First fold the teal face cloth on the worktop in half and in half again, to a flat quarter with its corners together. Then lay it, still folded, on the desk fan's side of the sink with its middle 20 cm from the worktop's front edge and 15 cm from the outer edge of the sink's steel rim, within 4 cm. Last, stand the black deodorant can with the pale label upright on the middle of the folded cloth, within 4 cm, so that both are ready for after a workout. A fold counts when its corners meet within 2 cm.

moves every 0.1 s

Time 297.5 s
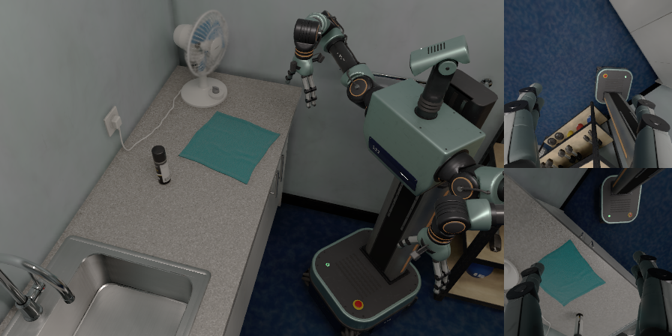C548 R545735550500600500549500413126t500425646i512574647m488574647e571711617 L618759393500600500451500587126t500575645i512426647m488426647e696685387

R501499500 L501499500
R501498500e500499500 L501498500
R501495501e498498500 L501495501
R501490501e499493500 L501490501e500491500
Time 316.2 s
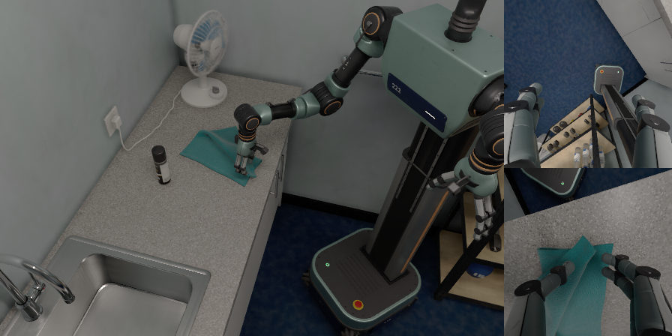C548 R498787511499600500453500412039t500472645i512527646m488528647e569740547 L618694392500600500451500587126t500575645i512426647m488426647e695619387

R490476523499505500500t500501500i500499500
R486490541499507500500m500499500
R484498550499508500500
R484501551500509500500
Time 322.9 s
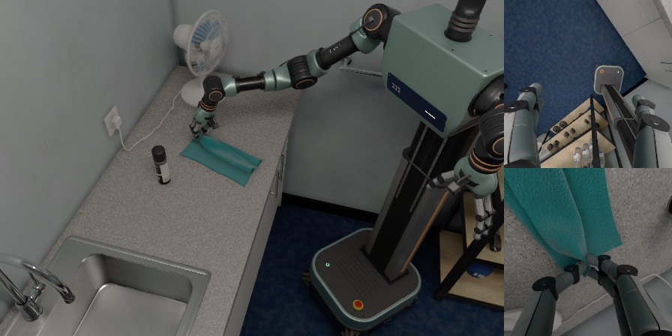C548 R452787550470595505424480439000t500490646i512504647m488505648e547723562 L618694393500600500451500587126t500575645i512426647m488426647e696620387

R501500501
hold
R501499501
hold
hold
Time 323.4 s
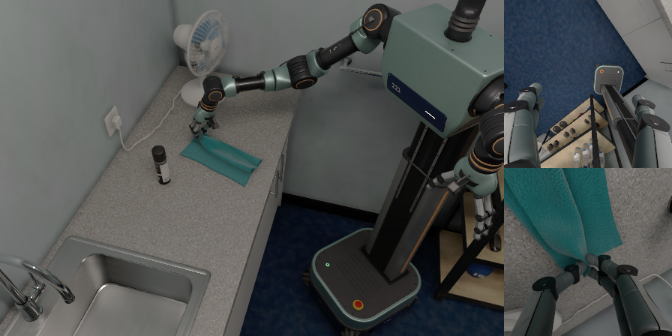C548 R452787550470595505424480439000t500490646i512504647m488505648e547723562 L618694393500600500451500587126t500575645i512426647m488426647e696620387

hold
R496504496500500501500
R491510492500500502500
R490513490501501503500
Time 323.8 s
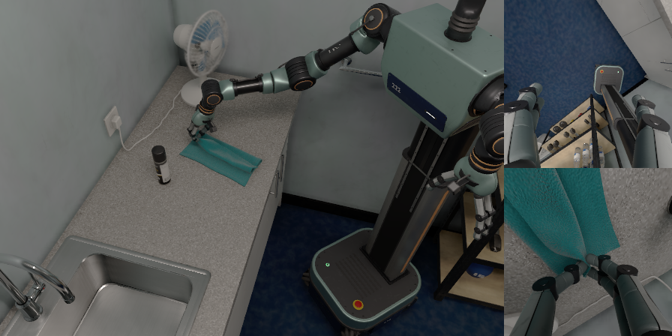C548 R449790548469595505424478439000t500490646i512505647m488505648e545722559 L618694393500600500451500587126t500575645i512426647m488426647e696620387

R491513492
R494512494500500502500
R496510497500500502500
R499506499
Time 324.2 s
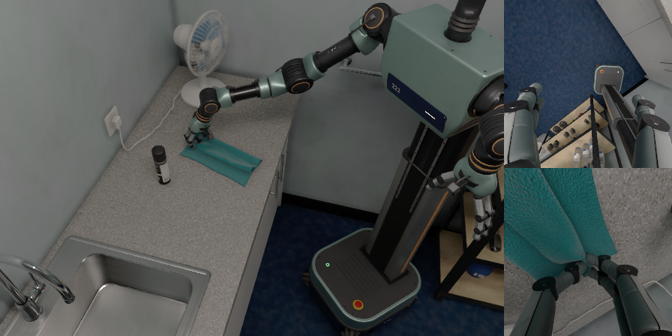C548 R446795546467594506424477439000t500490646i512505647m488505648e542720553 L618694393500600500451500587126t500575645i512426647m488426647e696620387

hold
R501499501
hold
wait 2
R501497500
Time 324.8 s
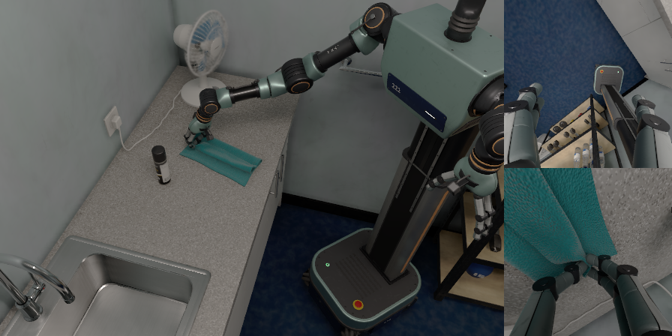C548 R446796545466594506424477439000t500490646i512505647m488505648e542720552 L618694393500600500451500587126t500575645i512426647m488426647e696620387

R500496500t500526483i500482489m500479487
R500496501t500505494i500502497m500500495
R500495500t500484499i500521500m500520499
R500491499t500478500i500525500m500523499
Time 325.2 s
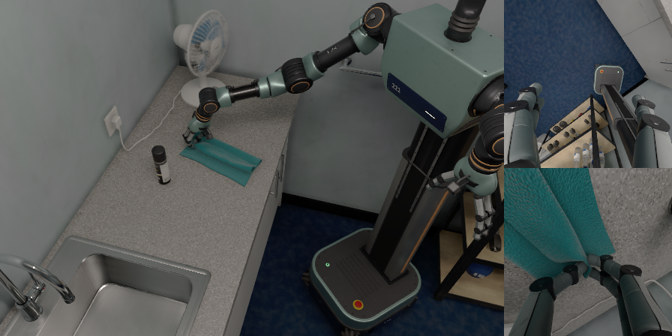C548 R446794545466594506424477439003t500489644i512509645m488509646e542720552 L618694393500600500451500587126t500575645i512426647m488426647e696620387

R499486498t500475501i500526501m500527500
R500475497500502500500t500488501i500513501m500514500
R503468495499505499500t500497500i500504500m500505500
R515478494497513497500
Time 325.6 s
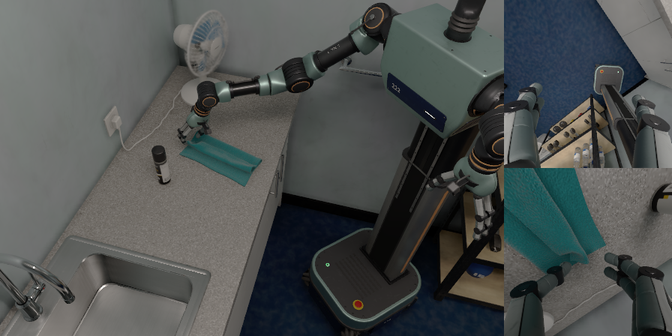C548 R445787544467594507423477441047t500467645i512532647m488531646e543720554 L618694393500600500451500587126t500575645i512426647m488426647e696620387

R527491493495520495500
R534501494495524494500i500499500
R535503494495524495500
R534504494494524495500
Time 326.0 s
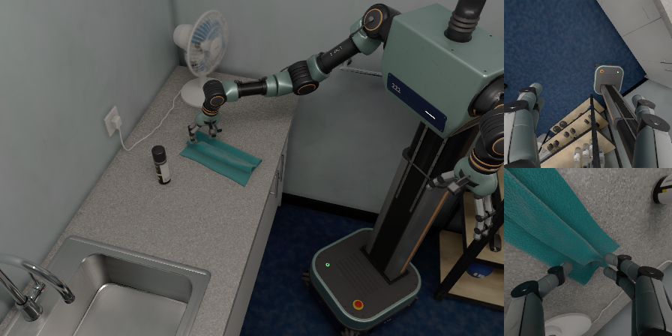C548 R459784541477597509406480473045t500468645i512531646m488531646e549726557 L618694393500600500451500587126t500575645i512426647m488426647e696620387

R534504495494524494500
R534504495495524494500
R534504495495523494500
R534504495494523494500
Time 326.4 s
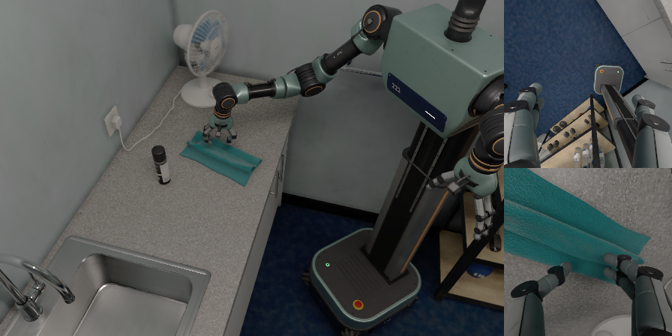C548 R472786538486599508401486505045t500468645i512530646m488530646e555730561 L618694393500600500451500587126t500575645i512426647m488426647e696619387

R533503495494524495500
R534503495495524495500
R532505496495522495500
R524511496496517495500
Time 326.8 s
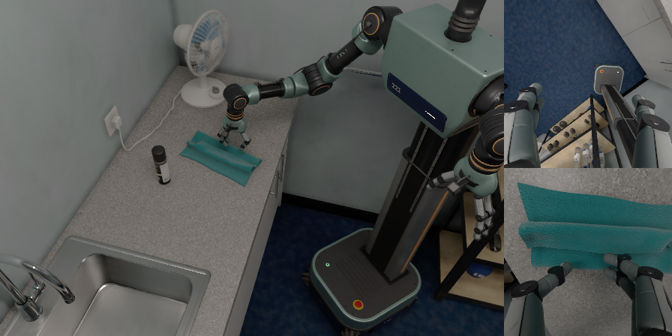C548 R488788535497600502410496544045t500468645i512530646m488530646e563733567 L618694393500600500451500587126t500575645i512426647m488426647e696619387

R514516497497511497500
R505519495498506499500
R498519492
R492511486
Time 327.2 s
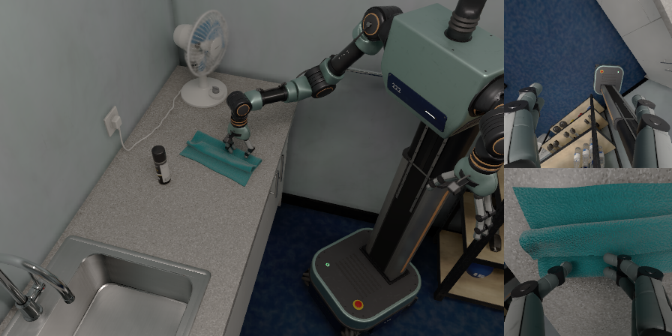C548 R491796533500600500415500553045t500468645i512530646m488530646e564735564 L618694393500600500451500587126t500575645i512426647m488426647e695619387

R489503481
R488499479
R487499478
R487498478500500500500
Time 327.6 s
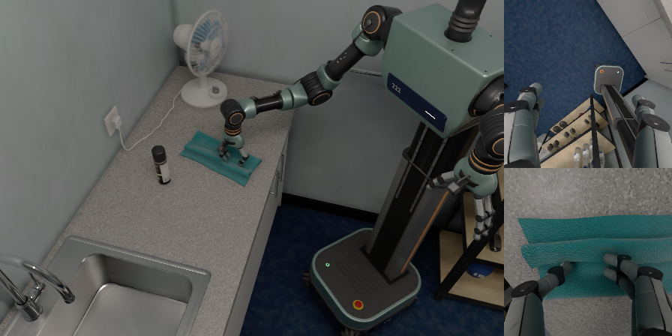C548 R485797524500600500415500553045t500468645i512530646m488530646e559734553 L618694393500600500451500587126t500575645i512426647m488426647e695619387

R488496479
R491485483
R498474487501500501500
R517474494
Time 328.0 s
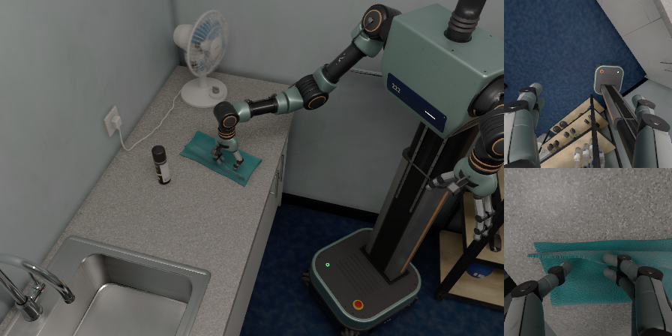C548 R481791516499600500415499553045t500468645i512530646m488530646e556732546 L618694392500600500451500587126t500575645i512426647m488426647e696620387

R536481499500500501500
R537488501500500501500
R528492501
R515496501
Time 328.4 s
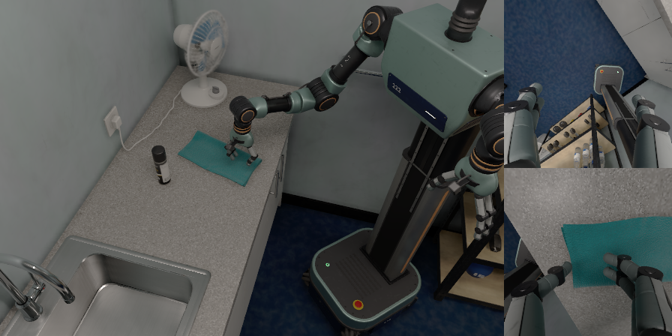C548 R495785515498600501415497553045t500468645i512530646m488530646e566738551 L618694393500600500451500587126t500575645i512426647m488426647e696620387

hold
hold
hold
R501499501
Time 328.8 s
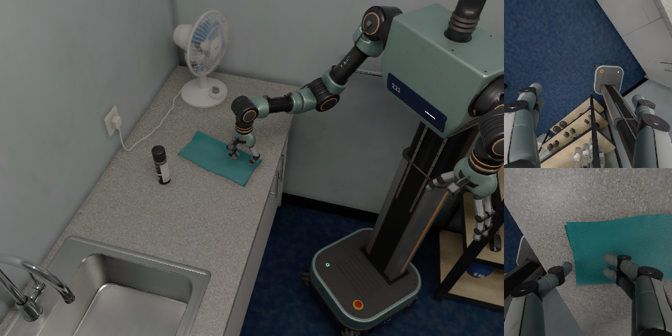C548 R496785515498600501415498553045t500468645i512530646m488530646e566738551 L618694392500600500451500587126t500575645i512426647m488426647e695619387

hold
R502498502
hold
R501499501
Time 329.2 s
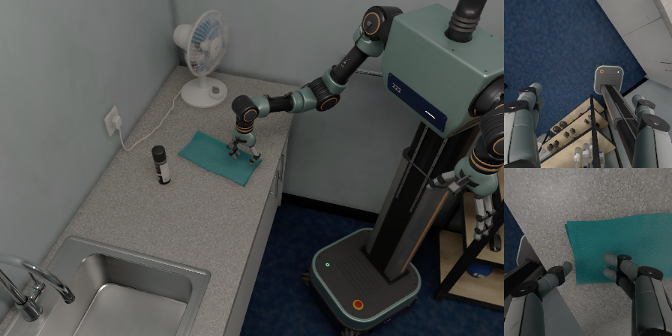C548 R496785515498600501415498553045t500468645i512530646m488530646e567738551 L618694393500600500451500587126t500575645i512426647m488426647e696620387

hold
hold
hold
R498510502
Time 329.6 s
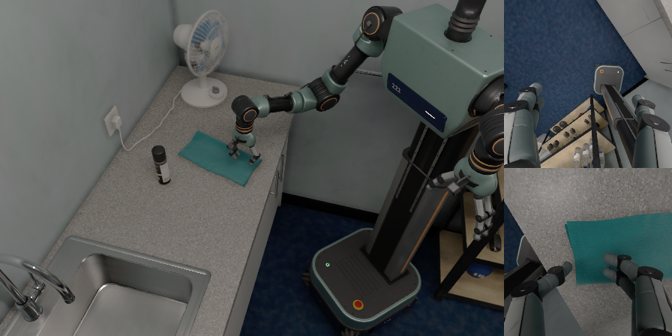C548 R496785515498600501415498553045t500468645i512530646m488530646e567738551 L618694393500600500451500587126t500575645i512426647m488426647e696620387

R496521502
R495525502
R495523501500500501500
R497517501
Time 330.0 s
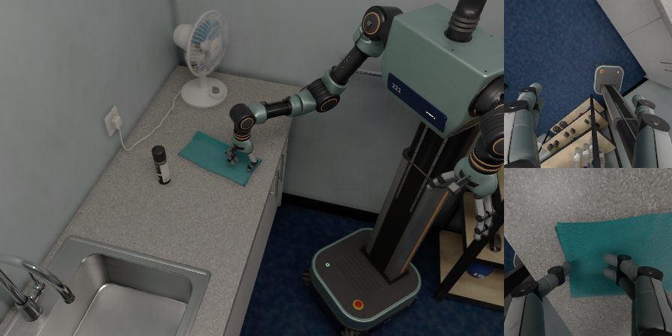C548 R494795516498600501415498553045t500468645i512530646m488530646e566738550 L618694393500600500451500587126t500575645i512426647m488426647e696619387

R499512501
R500509501
R501508501
R501504501
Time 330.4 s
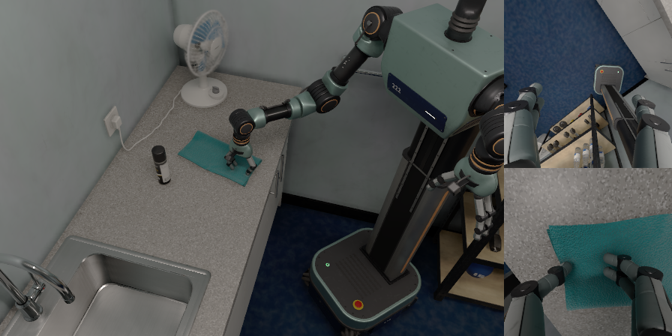C548 R493799516498600501415498553045t500468645i512530646m488530646e566738549 L618694393500600500451500587126t500575645i512426647m488426647e696620387

hold
hold
Rt500501501
Rt500503501i500496501m500496501
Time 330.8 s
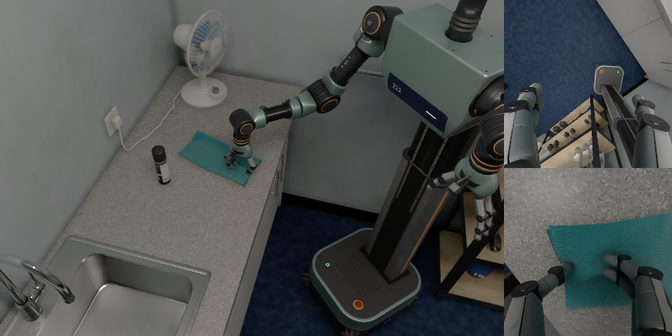C548 R493799516498600501415497553045t500468645i512530646m488530646e566738549 L618694393500600500451500587126t500575645i512426647m488426647e695619387

R500503502t500504500i500496500m500495500
R498504503t500505500i500495500
R498504504t500505500i500495500m500494500
R498504504t500505500i500495500
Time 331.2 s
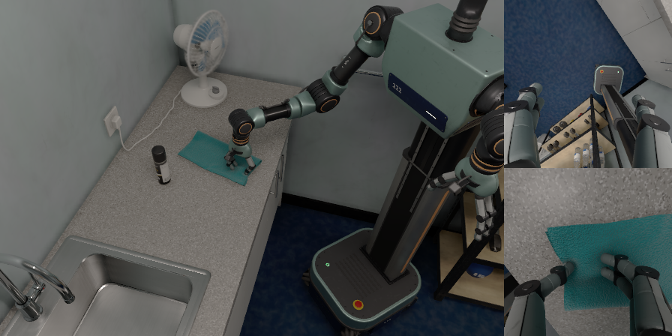C548 R492799516498600501415498553037t500472645i512526646m488526646e566738549 L618694392500600500451500587126t500575645i512426647m488426647e695619387

R498504504t500505500i500495500m500495500
R498504504t500505500i500495500m500495500
R498505504i500495500m500495500
R497505504t500504500i500496500m500495500
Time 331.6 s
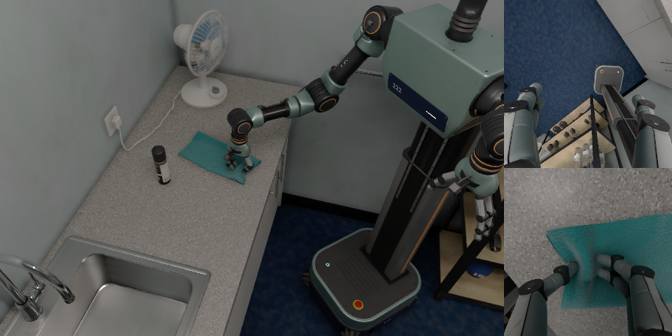C548 R491800517498600501415498553027t500477645i512520646m488520646e565737549 L618694392500600500451500587126t500575645i512426647m488426647e695619387

R497504504t500504500i500496500m500495500
R498505504i500496500m500496500
R498505504t500499500i500496500m500496500
R498505504i500497501m500496501
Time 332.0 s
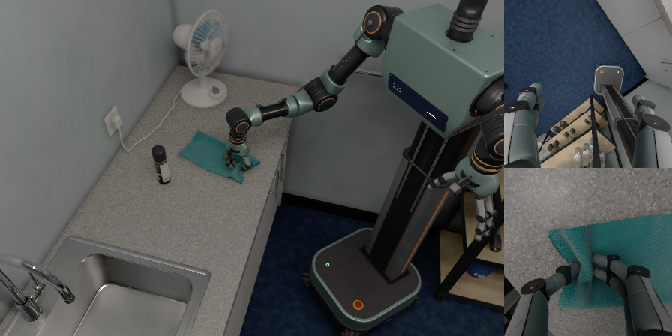C548 R490800518498600501415498553018t500479645i512515646m488515646e563737549 L618694392500600500451500587126t500575645i512426647m488426647e695619387

R498505504i500497501m500497501
R498505504i500497501m500497501
Rt500499501i500497501m500496501
R499503503i500497501m500496501
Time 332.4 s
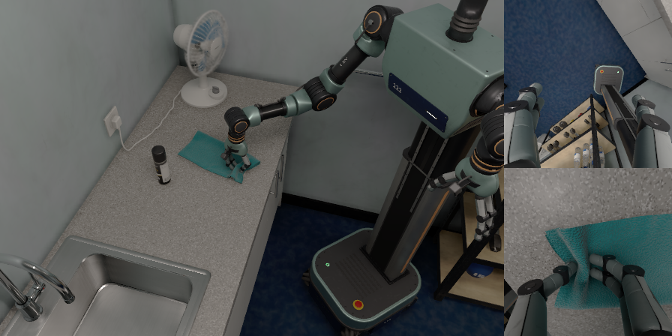C548 R489800518498600501415498553017t500476645i512510646m488510646e562736549 L618694392500600500451500587126t500575645i512426647m488426647e695619387

R498494504501500500500i500496500m500496500
R495482506i500496500m500495500
R487470509502500502500i500495500m500494500
R480463513503500503500
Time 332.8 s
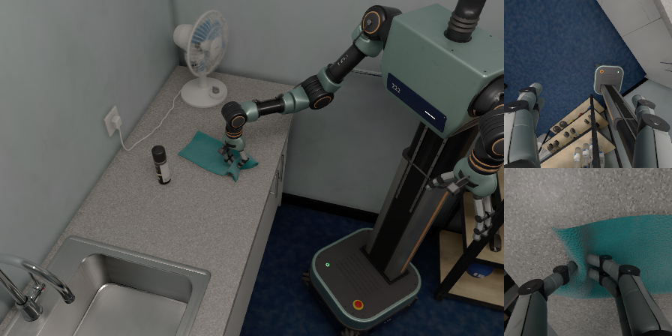C548 R486795520498600502415497553014t500475646i512506646m488506647e560735551 L617694392500600500451500587126t500575645i512426647m488426647e695619387

R473466518503500503500i500495500m500495499
R467475521504500503500t500508498i500496498m500495498
R463491522504500503500t500520493i500488494m500487493
R464505521504500502500t500531486i500480488m500479488
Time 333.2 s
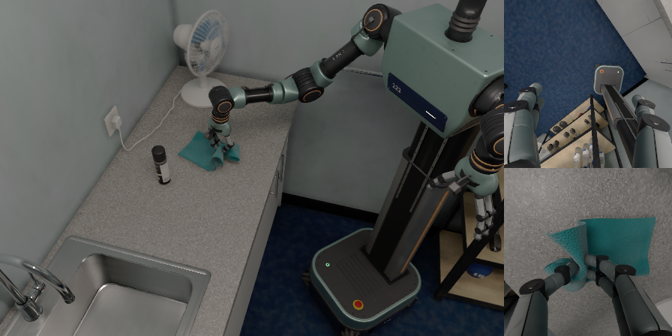C548 R471783529492599508416489553005t500479645i512501646m488500646e550728551 L618694393500600500451500587126t500575645i512426647m488426647e696620387

R472510518503500502500t500532484i500478487m500477486
R481508512502500502500
R492504507
R499500502m500477486
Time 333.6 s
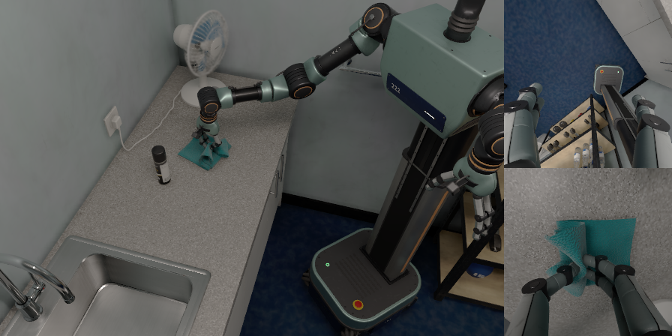C548 R461786535491599511416486552001t500481645i512500645m488500646e544722548 L617694393500600500451500587126t500575645i512426647m488426647e696620387

hold
R501499500500500501500
hold
R500500501
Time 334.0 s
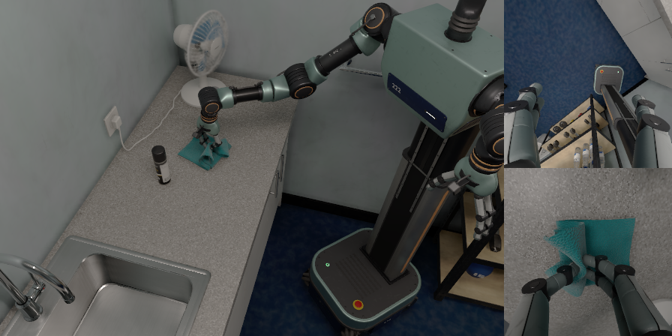C548 R462786535490599512416485552001t500481645i512500645m488500646e544722548 L618694393500600500451500587126t500575645i512426647m488426647e696620387

R495503504
R489506507501499501500
R487508507
R489510506501500501500
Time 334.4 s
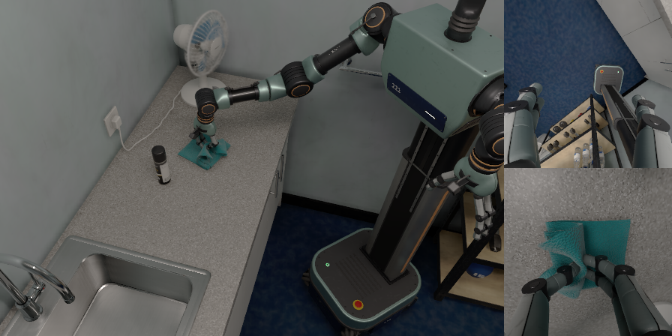C548 R458789537490599512416485551001t500481645i512500645m488500646e541719546 L618694393500600500451500587126t500575645i512426647m488426647e696620387

R492511505501500501500
R495510504
R498505502
R501501501
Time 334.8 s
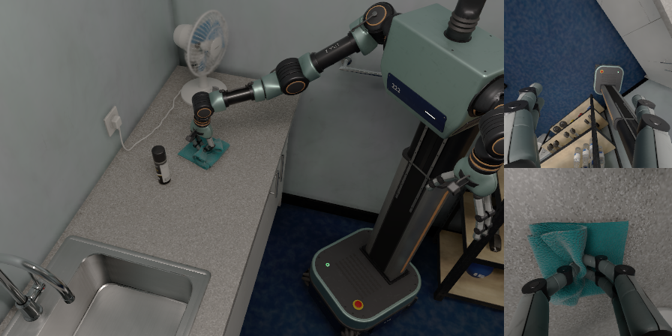C548 R454794538489599513416484551001t500481645i512500645m488500646e537714543 L618694393500600500451500587126t500575645i512426647m488426647e696620387

hold
hold
hold
R501497501500500501500t500529485i500480488m500478487
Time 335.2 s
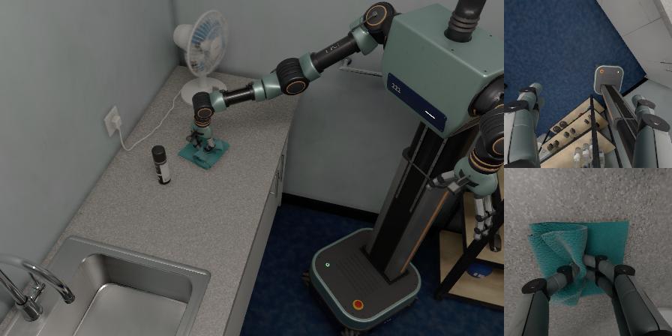C548 R455794538489598513416484551001t500481645i512500645m488500646e537714543 L618694393500600500451500587126t500575645i512426647m488426647e696620387

R502495500500500502500t500519491i500493494m500491493
R502494501500500503500t500497499i500518501m500518501
R502493501500500504500t500482501i500535502m500534501
R502494501500500504500t500477501i500534501m500532501
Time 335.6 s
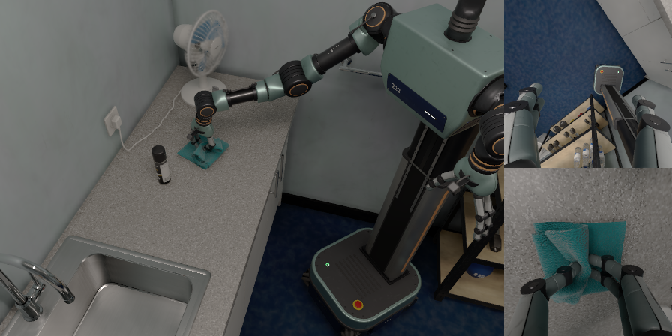C548 R455791538485598513416480551018t500478644i512514646m488513646e540718546 L618694393500600500451500587126t500575645i512426647m488426647e696620387

R503496500499500504500t500479501i500528500m500529500
R502499500499500503500t500492500i500512499m500514499
R501503501500500502500i500504500m500506500
R499505502501500502500
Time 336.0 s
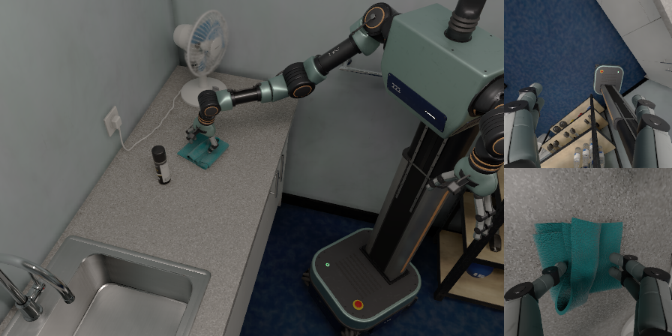C548 R455791538480597513417476551062t500460645i512539646m488539646e543721548 L618694393500600500451500587126t500575645i512426647m488426647e696620387

R497504503501500503500m500499500
R491500506502500505500t500501500
R486498510503500506500
R483497512503500506500
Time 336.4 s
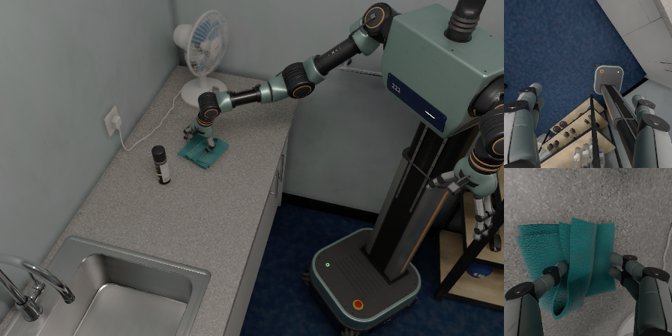C548 R450792541474595516419469550060t500460645i512538646m488538646e542721548 L618694393500600500451500587126t500575645i512426647m488426647e696620387

R483496512504500506500
R483493512504500506500
R485490510503500506500
R490484508
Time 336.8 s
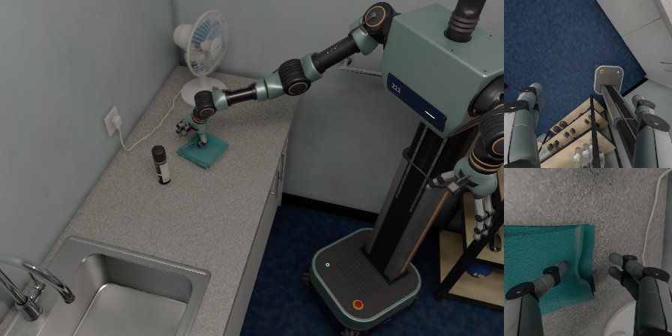C548 R443791545467592520422461549060t500461645i512538646m488538646e539717547 L618694393500600500451500587126t500575645i512426647m488426647e696620387

R494480505
R498486503
hold
hold
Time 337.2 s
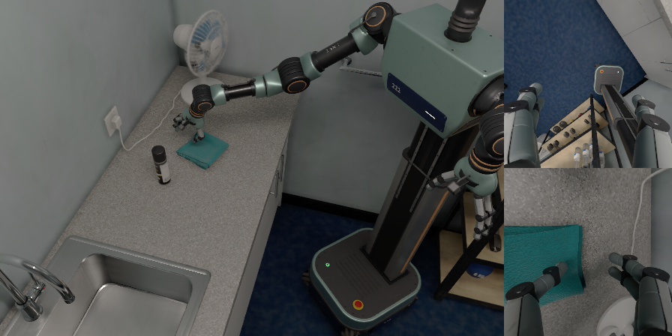C548 R441785547465591521423459549060t500461645i512538646m488538646e538716548 L618694393500600500451500587126t500575645i512426647m488426647e696620387

hold
hold
R501499500
R501499500
R501499500
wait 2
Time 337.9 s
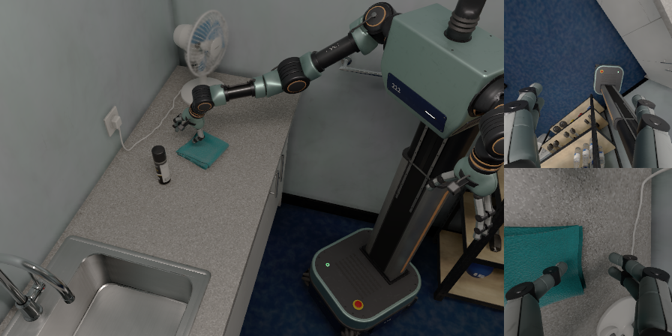C548 R441785547465591521423459548060t500461645i512538646m488538646e538716547 L618694393500600500451500587126t500575645i512426647m488426647e696620387

R508502498495500497500
R517506494490499493500
R524510492486498490500
R528513490483498488500
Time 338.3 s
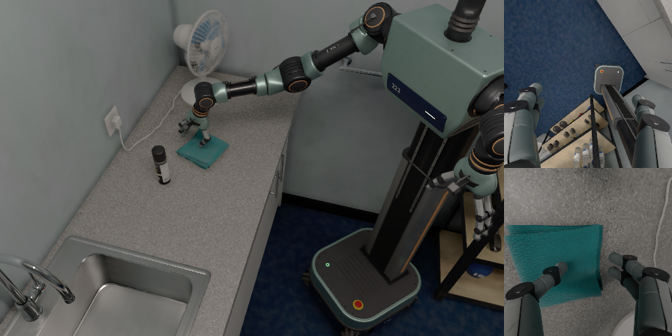C548 R448789543476597505418477552060t500461645i512538646m488538646e540718551 L618694393500600500451500587126t500575645i512426647m488426647e696620387

R526513491483499488500
R521512492486499490500
R515511495491499494500
R508511497495499497500
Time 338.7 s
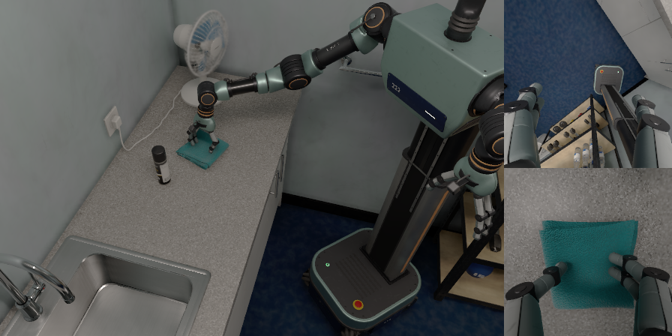C548 R456794540487599489416495554060t500461645i512538646m488538646e541718555 L618694393500600500451500587126t500575645i512426647m488426647e696620387

R504512499
R502510499
R502506500
R502502501
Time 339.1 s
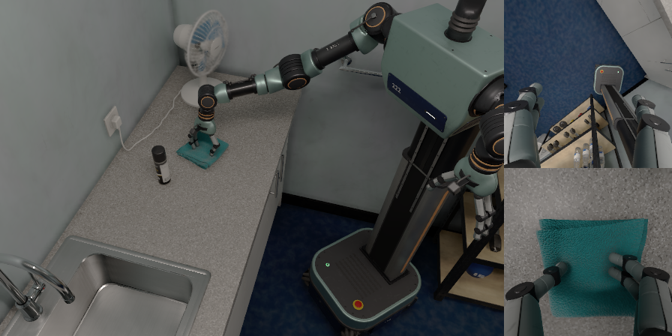C548 R456798540488598487415497553059t500461645i512538646m488538646e539716553 L618694393500600500451500587126t500575645i512426647m488426647e696620387

hold
Rt500499501
R502502499m500500501
R503501490499500501500
